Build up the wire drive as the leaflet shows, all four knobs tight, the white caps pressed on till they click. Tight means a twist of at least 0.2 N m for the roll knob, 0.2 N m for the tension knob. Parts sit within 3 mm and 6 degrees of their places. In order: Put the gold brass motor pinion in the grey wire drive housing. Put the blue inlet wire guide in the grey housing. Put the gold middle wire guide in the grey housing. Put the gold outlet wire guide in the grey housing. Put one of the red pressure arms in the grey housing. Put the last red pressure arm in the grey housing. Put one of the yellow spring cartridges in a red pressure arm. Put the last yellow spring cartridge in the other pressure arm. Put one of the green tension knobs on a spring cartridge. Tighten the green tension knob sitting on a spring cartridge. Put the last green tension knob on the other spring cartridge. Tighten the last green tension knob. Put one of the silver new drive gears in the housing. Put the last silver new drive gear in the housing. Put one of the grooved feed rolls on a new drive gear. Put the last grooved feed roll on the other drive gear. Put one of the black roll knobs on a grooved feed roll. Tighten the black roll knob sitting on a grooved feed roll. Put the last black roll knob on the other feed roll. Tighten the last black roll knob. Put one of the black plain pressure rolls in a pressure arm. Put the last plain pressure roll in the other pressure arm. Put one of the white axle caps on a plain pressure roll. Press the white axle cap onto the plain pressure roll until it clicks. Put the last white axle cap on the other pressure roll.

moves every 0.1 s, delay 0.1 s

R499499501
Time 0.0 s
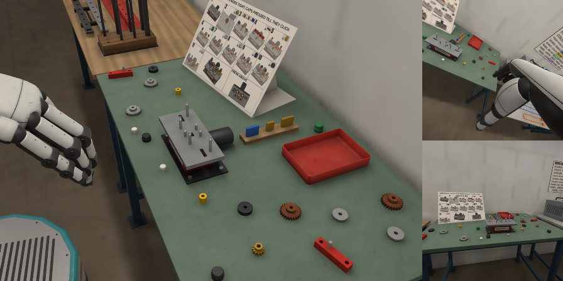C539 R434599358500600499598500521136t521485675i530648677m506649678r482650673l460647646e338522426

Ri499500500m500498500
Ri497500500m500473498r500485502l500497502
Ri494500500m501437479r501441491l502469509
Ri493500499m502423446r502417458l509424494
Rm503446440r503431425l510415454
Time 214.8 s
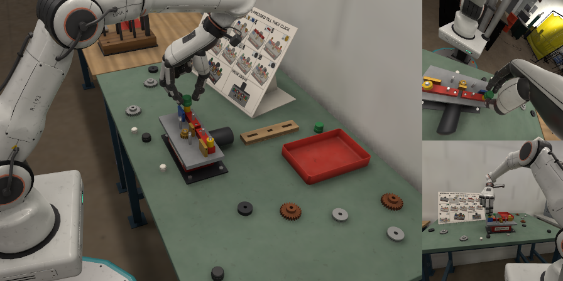C539 R484652487500600501400500493025t520540677i534586679m509588677r485561580l468559572e435574434

R499499498t501497500r500498509l501499505
Ri500502500r500500505l500500502
Rr500501505l501500502
Rr500500503
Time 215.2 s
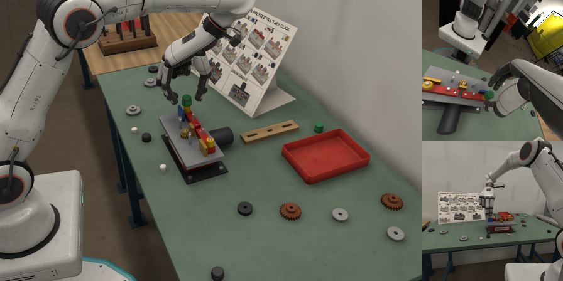C539 R484652487500600501400500493045t521533677i533600678m509599678r486558589l469557579e435573434

Rr500499504l500500502
R499500498500498500500r500499502l500500502
R499500498500490500500r500499502l500500502
R500499499500481500500l501500502
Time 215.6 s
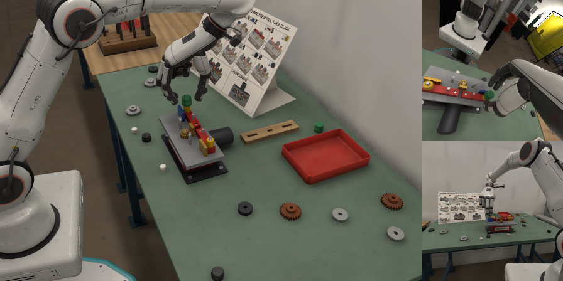C539 R484652487500600501400500492044t521534677i533600678m509599678r486558593l469557582e435574434

R499499500500471500500l501499502
R499500500500464500500
R498500500499459500500
R499499499499455499500
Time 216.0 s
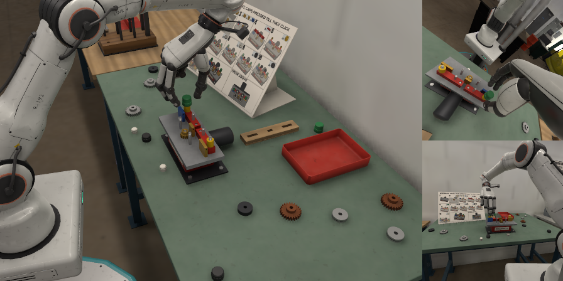C539 R484652487499600503412501453044t521534677i533600678m509599678r486557594l470556584e434576439

R499500499499453499500
R499499499498452499500
R499499499498451499500
R499499499499452499500
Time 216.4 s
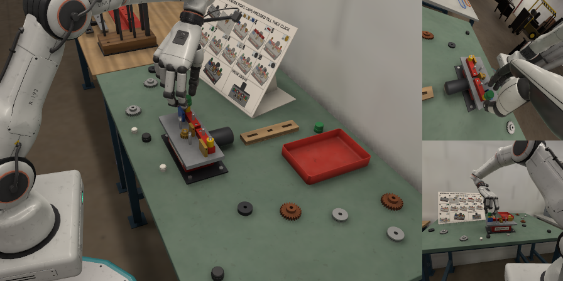C539 R484652486498600502463501407044t521534677i533600678m509599678r486557594l470556584e425572442

R499499499499452499500
R499498499500452499500
R499498499500452499500
R498498499500452499500
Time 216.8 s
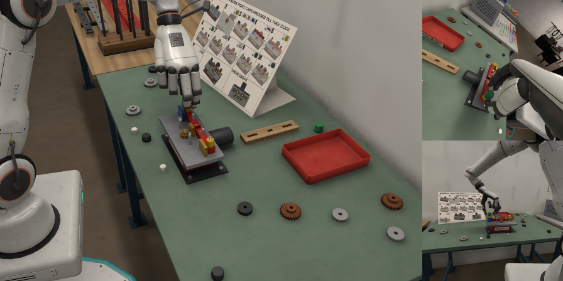C539 R485653486498600500535501406044t521534677i533600678m509599678r486557594l470556584e412563433

R498498499500452499500
R499498499501452499500
R498499498501452499500
R498498498502452499500
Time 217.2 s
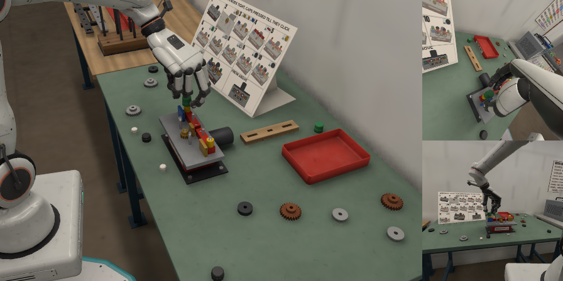C539 R485653487498600498588501453044t521534677i533600678m509599678r486557594l470556584e400556416

R498498499502457499500
R499498499502462499500
R500499499502467500500
R500498498502473500500
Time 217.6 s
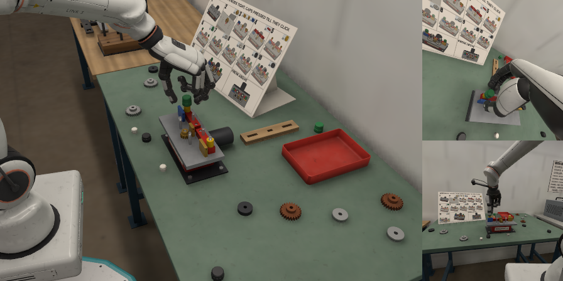C539 R485653487499600497598501518044t521534677i533600678m509599678r486557594l470556584e391554401

R500498498502476499500
R500498499502479499500
R501499499501481500500
R501499499501481500500
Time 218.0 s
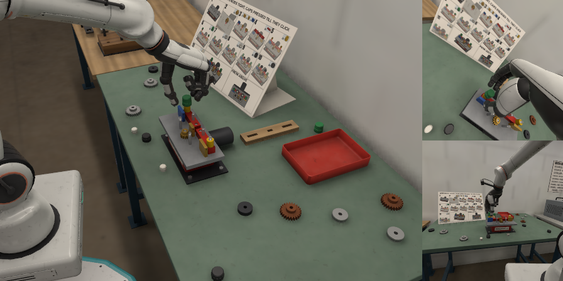C539 R484652488501600498585501553044t521534677i533600678m509599678r486557594l470556584e388554398

R501499499501481500500
R500499499501481500500
R500500499501480501500
R500500499501479501500
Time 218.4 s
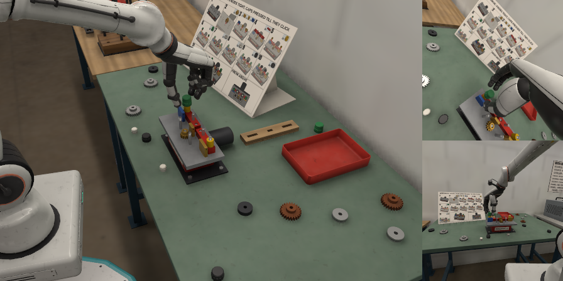C539 R485652488501600498566501575044t521534677i533600678m509599678r486557594l470556584e389554400

R501499499501478501500
R500499499501475501500
R500499500502473501500
R501499499501469501500
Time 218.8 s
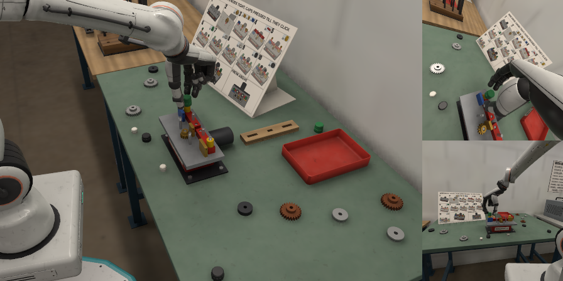C539 R484652488502600498536501593044t521534677i533600678m509599678r486557594l470556584e394554403

R501500499500466501500
R501500499500461501500
R500500499500458501500
R500500499500457502500
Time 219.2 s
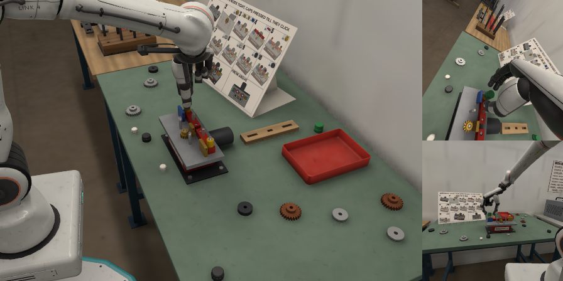C539 R484652488503600500484501599044t521534677i533600678m509599678r486557594l470556584e407556409

R500501499499459502500
R500501499499464502500t500505500i500495500m500496500
R500500500499472502500
R500500499499481502500t500505500i500495500m500496500
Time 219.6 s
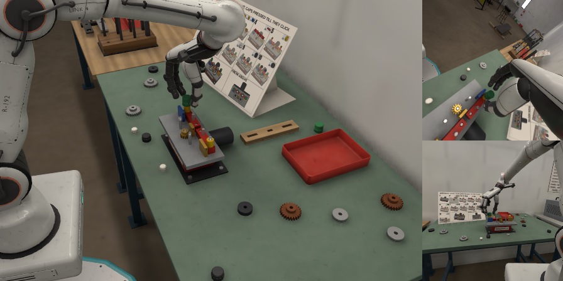C539 R484652487503600502430501572042t521535677i533598678m509598678r486557594l470556584e422562418

R499500499499492501500i500499500m500499500r500500499
R499500499499498501500t501506498i500497499m500498499r500501497l500500498
Rt500501500i500499500m500500501r500500499l500500501
Rt500504499i500498500m500498500r500500499l500500499
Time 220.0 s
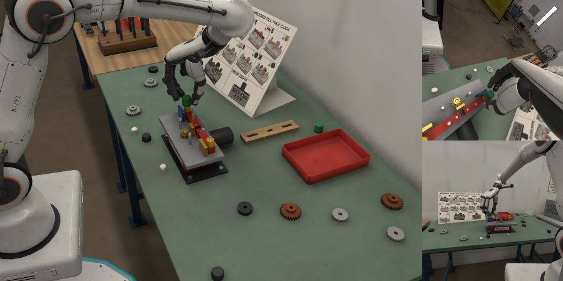C539 R484652487501600502419500558032t522540676i533594678m509594677r486557593l470556584e427565422

Rt499501501i500498501m500497501r500500502l501500501
Rt500503500i500496500m500495500
Rt500502501i500495500m500495500
Rt500503500i500494500m500495500
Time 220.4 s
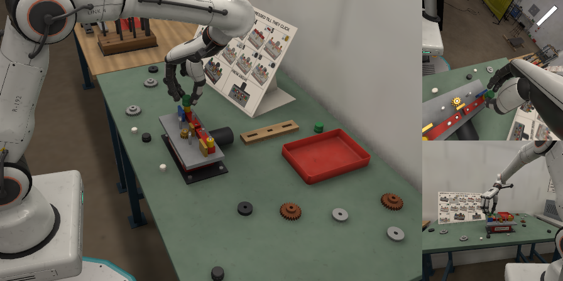C539 R484653487501600501419500559026t521543676i533591678m509591678r486557594l470556584e427565422

Rt500498500i500495500m500495500
Rt500498500i500495500m500495500
Ri500494500m500498500
Ri500494500m500500499
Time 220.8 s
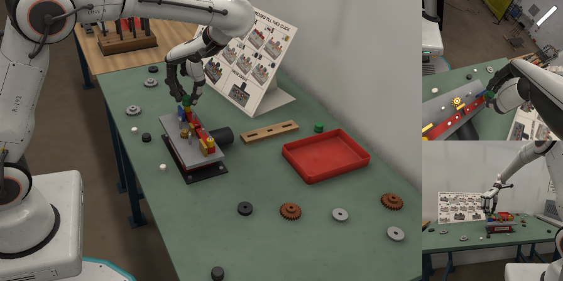C539 R484653487501600501419500559021t521543677i534584678m509585678r486557594l470556584e427565422

R499499498500504500500t500503499i500499499m500498499
R500499498500512500500t501508498i499498498m500496498r500500498l500500498
R500499498500521499500t501512497i499496498m499493498r500500496l500500496
R499498498500529499500t501512497i499494498r500500496l501500496
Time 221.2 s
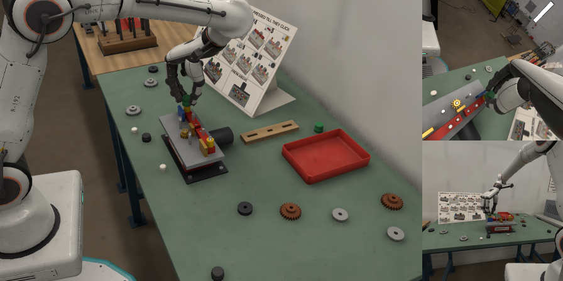C539 R484653487500600501424500565018t521544676i534582678m509585678r486557594l470556584e426564421

R499498498501535499500r500500496l501501496
R499498498501538499500m500493497r500500496l501501496
R499498498501540499500r500501496
R500498498501540499500r500501496l500501497
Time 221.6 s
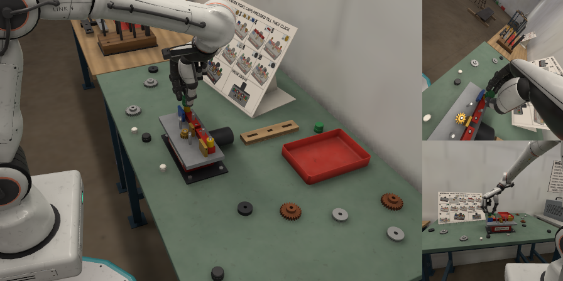C539 R484653488500600499465501593016t521545676i534581678m508584678r486557588l470557579e414558413

R500498498501538498500r500501496l500501497
R499498498501535498500
R499498498501531498500m500492497r500501496l500501497
R499498497500528498500
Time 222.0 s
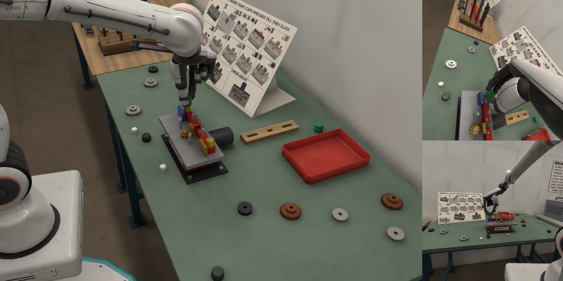C539 R484653488500600499521501598016t521545676i534581678m509584678r486558583l470558575e399555406

R499498497500525498500
R499498498500522499500r499502499l500501499
R499498498500520499500
R499498498499518499500
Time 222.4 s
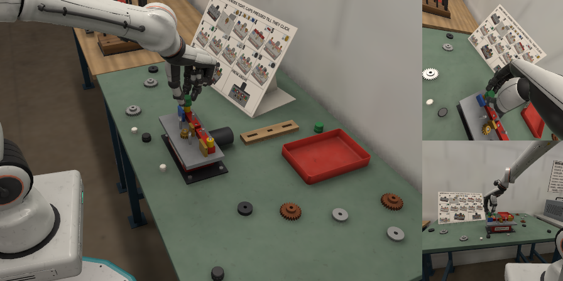C539 R485653488500600500556500583016t521546676i534582678m509585678r486559580l469559573e391554401

R499498498499517499500
R499498498500517499500
R499498498500517499500
R499498498499517500500
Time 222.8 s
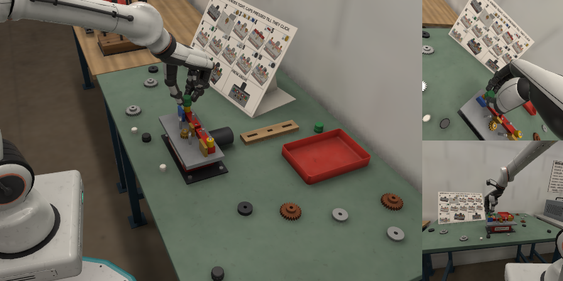C539 R485653488500600500576500565016t521546676i534582678m509585678r486560580l469560572e388554399

R499498498499518500500
R499498498499520500500
R499498498499524500500
R499499498499528500500
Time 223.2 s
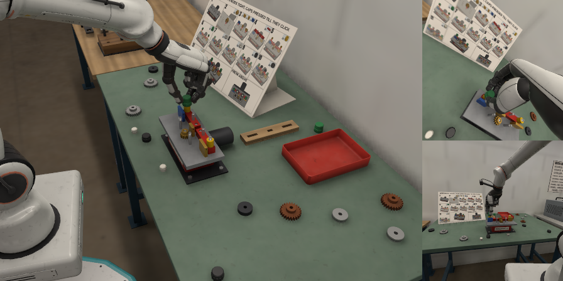C539 R485653488500600499591500541016t521546676i534582678m509585678r486560580l469560572e388554399

R499498498499533499500t501509498i498493498m499490496r500501499
R499498497499538499500
R499498497499540500500
R499499498499541501500
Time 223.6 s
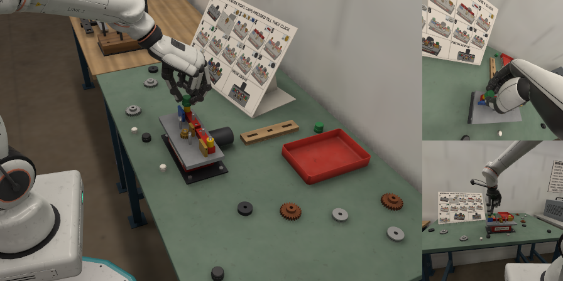C539 R485653487500600500600500493016t523546676i534583678m509584678r486561579l469560572e393554405

R499499498499541501500
R498499498498540501500
R498499498498540501500t498510497m500493496
R499499499499541501500
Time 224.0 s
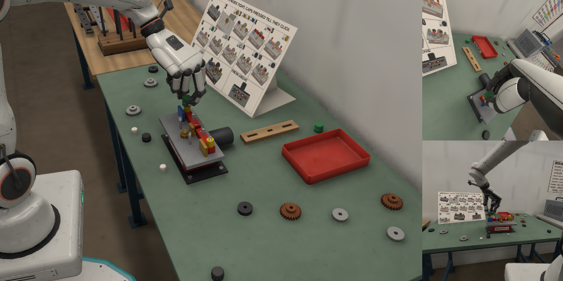C539 R485653487500600500577500436016t524546676i534582678m509583678r486561579l469560572e402557420

R499499498499540501500
R498498498500540501500
R498498499500540501500
R498498499500540502500
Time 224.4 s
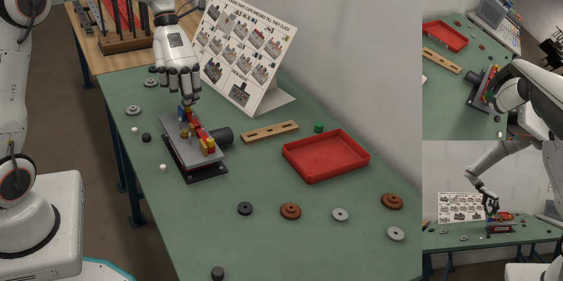C539 R485653486500600500525500403016t523545676i534582678m509583677r486561579l469560572e413564434

R498498499500541502500
R498498498500540501500
R498499498500540501500
R499499499501540501500
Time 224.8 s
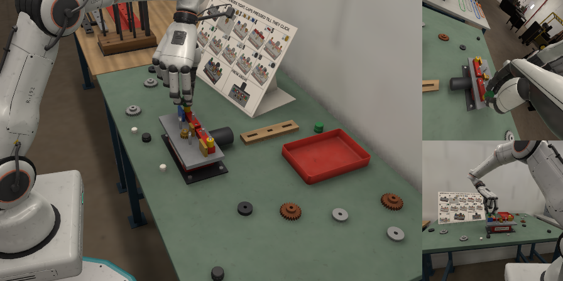C539 R485653486500600500464500407016t522545676i534582678m509583677r486561579l469560572e425572442

R499498499501540501500t498511497i499495498m500493497
R498498499501540501500
R499498499501537501500
R499498498501534500500
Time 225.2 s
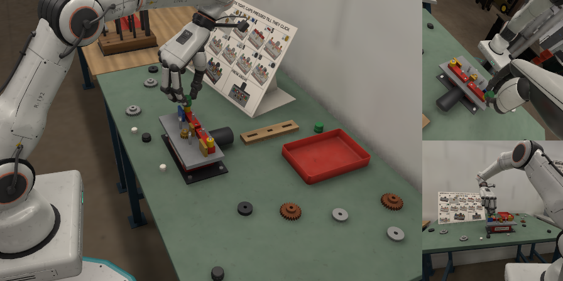C539 R484653487500600500416500445016t521545676i534581678m509583677r486561579l469560572e434576441

R499498498502528500500
R499498499502522500500
R499497499502515500500
hold
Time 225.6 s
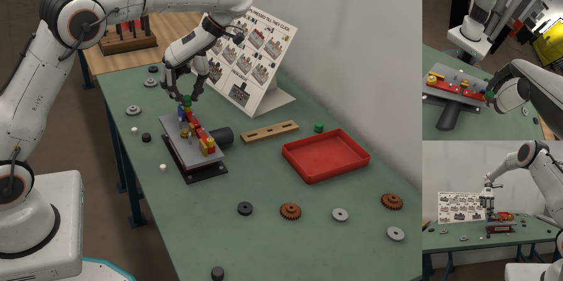C539 R484653487500600500401500487016t521545676i534581678m509583677r486561579l469560572e435575435

R499498499501501500500
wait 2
Rt500506498i499498499m499496498
Rt500501500i500499500m500499500
Rt500499500i500501500m500501500
Rt500499500i500502500m501502500
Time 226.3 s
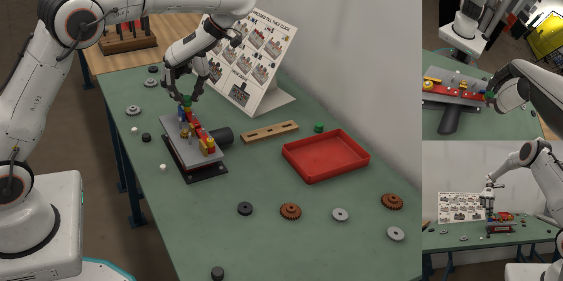C539 R484653487500600501400500493017t521544676i534582678m509584678r486561579l469560572e435574434

Rt500498500i500502500m500502500
Rt500498500i500502500m500503500
Rt500493500i500512500m500509500r500499502l500499502
Rt500490500i499516500m500513500r500497509l501497508
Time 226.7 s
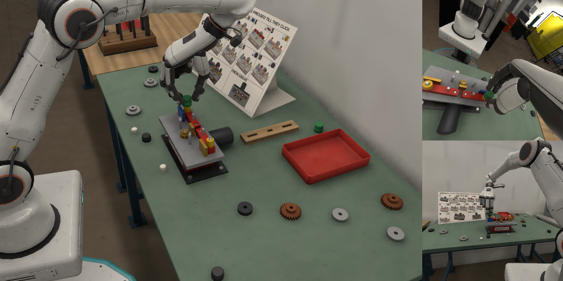C539 R484652487500600501400500493022t521542677i534584678m509586678r486561579l469560572e435574434

Rt501493500i499512500r500499507l501498505
Rt501498500r500499504l501497505
Rr500500503l501498504
Rl501498504
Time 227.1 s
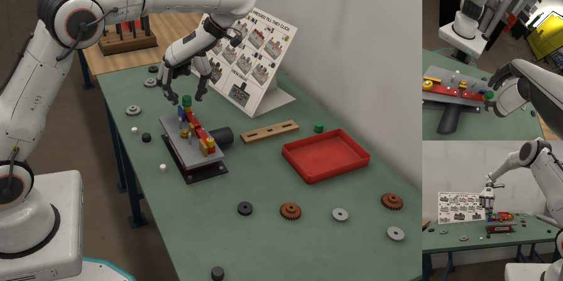C539 R484652487500600501400500493044t521533677i533599678m509599678r486559587l469556578e435574434

Rr500500503
Rr500500503l500500502
R499500499500496500500r500500503
R499500499500488500500l500501502
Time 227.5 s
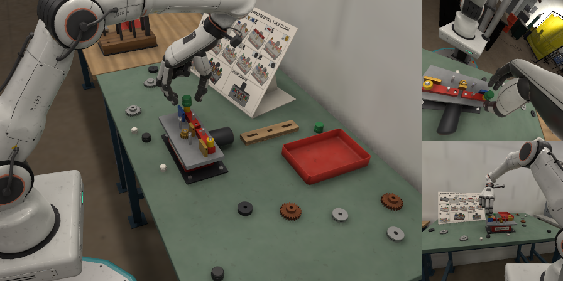C539 R484652487500600501400500493044t521534677i533599678m509599678r486558591l470554583e435574434

R499500499500478500500r500499502
R499499499500469500500
R499499499500461499500
R499500499499456499500
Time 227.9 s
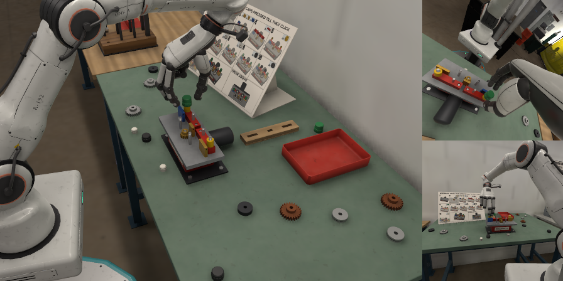C539 R484653487499600502407500462044t521534677i533599678m509599678r486557594l470555584e435576438

R499499499499453500500
R499499499499452500500
R499499498498452499500
R499499499498452499500
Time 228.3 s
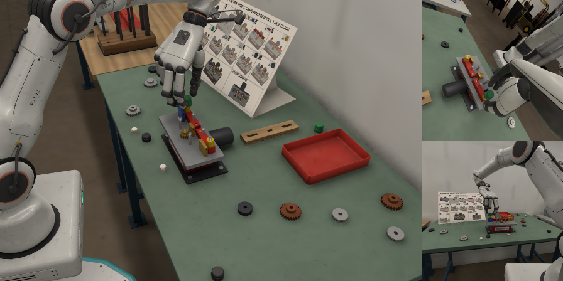C539 R484653486498600502454501411044t521534677i533599678m509599678r486557594l470555585e427573442

R499498499499452499500
R499498499500452499500
R498498500500452499500
R498499500500452498500
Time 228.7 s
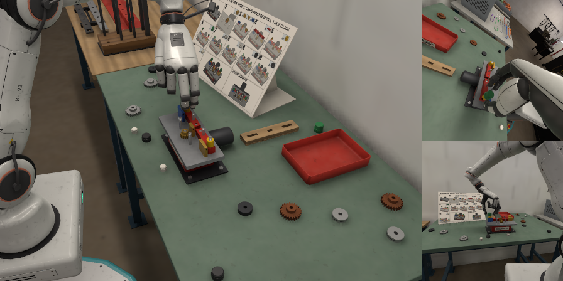C539 R485653486497600500525501403044t521534677i533599678m509599678r486557594l470555585e414564435

R498499499501452499500
R499498499501453499500
R499498499501453499500
R499499499501451499500
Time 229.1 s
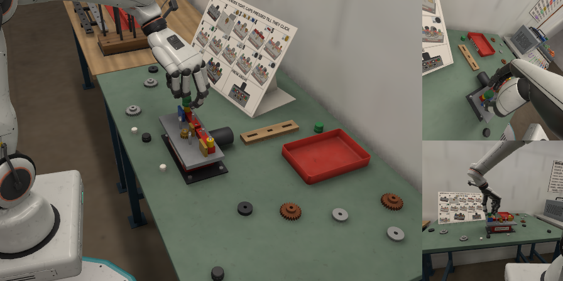C539 R485653487498600498583501444044t521534677i533599678m509599678r486557594l470555585e402557418

R499498498502454499500
R499498498502460499500
R499498499502464499500
R499499499502470499500
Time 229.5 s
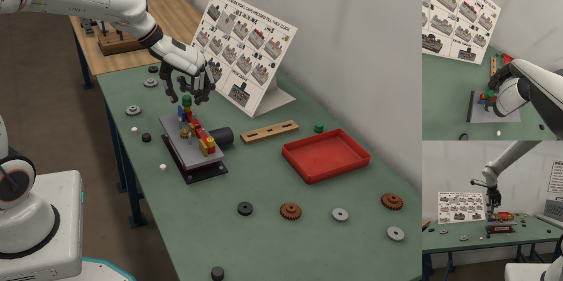C539 R485653487499600497599501510044t521534677i533599678m509599678r486557594l470555585e392554403

R500498498502475500500
R500498498502478500500
R500499499502480500500
R500499499501481500500
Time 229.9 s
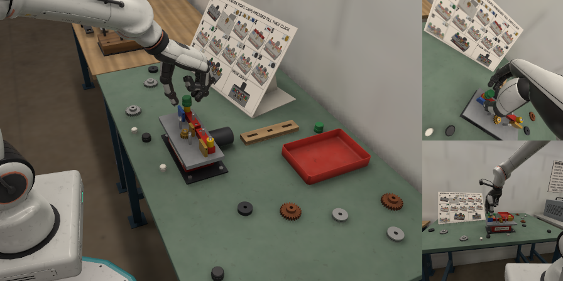C539 R485653487500600498587501549044t521534677i533599678m509599678r486557594l470555585e388554399

R501499499501481500500
R501499499502481500500
R501499499502481500500
R501499499501480500500
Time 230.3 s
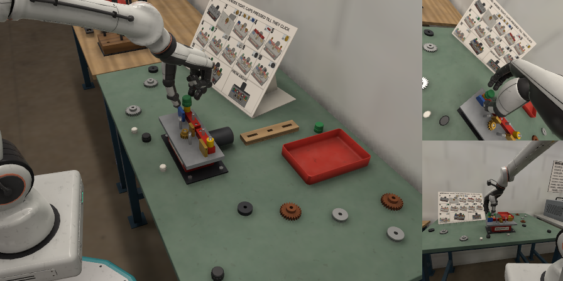C539 R485653488501600498569501573044t521534677i533599678m509599678r486557594l470555585e388554399

R501499499501479501500
R501499499501477501500
R500500499501474501500
R500499499501472501500
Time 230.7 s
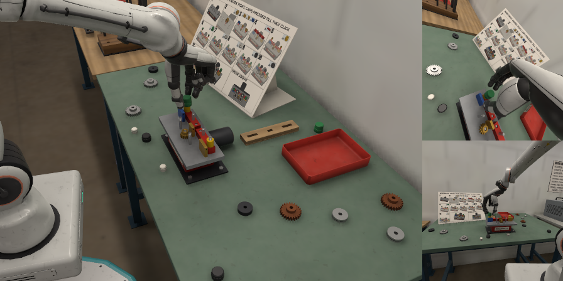C539 R485653488502600499542501591044t521534677i533599678m509599678r486557594l470555585e393554402

R500499499501468501500
R501500499500464501500
R501500499500459501500
R500500500500457502500
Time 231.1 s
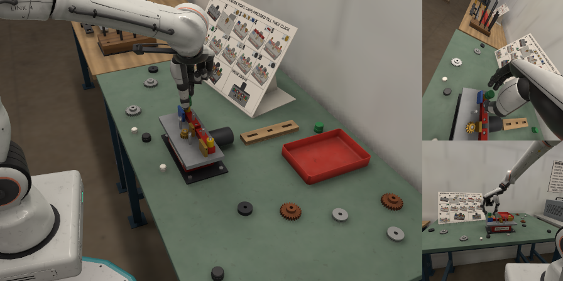C539 R484652488503600500494500600044t521534677i533599678m509599678r486557594l470555585e404556408

R500500499500458502500
R500500499499460502500t500501500i500498500m500498500
R500499499499467502500t500505500i500495500m500495500
R500500500499475502500
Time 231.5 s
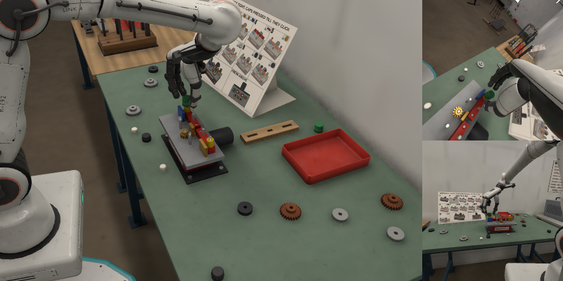C539 R484652487503600502436500576043t521534677i533599678m509599678r486557594l470555585e421561417

R500500500499485501500t500501500i501500500m499500500
Rt500503499i500498499m500498499r500500499l500500499
Rt499500500i500499500m500499500r499500500l501500500
Rt500501500m500499500r499500500
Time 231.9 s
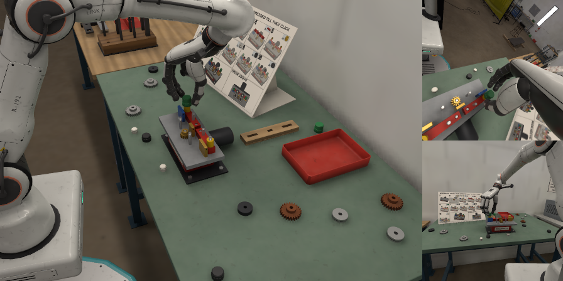C539 R484653487502600502419500558036t522538676i534595678m509596678r486557594l470555584e427565422

Rt500499501i500501501r500500501l500500501
Rt500504500i500495500m500496500
hold
Rt500505500i500494500m500496500
Rt500504500i500495500m500496500
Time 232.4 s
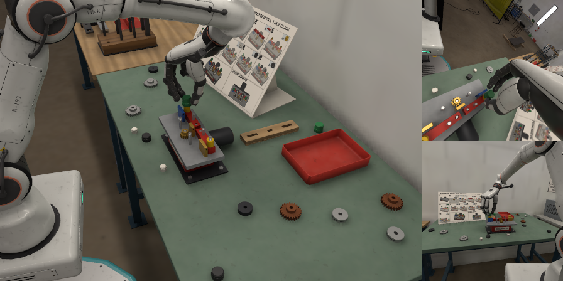C539 R484653487501600501419500559028t521541677i534590678m509591678r486557594l470555585e427565422

Rt500504500i500495500m500496500
Rt500501500i500494500m500496500
Rt500499500i500495500m500495500
Ri500499500m500495500
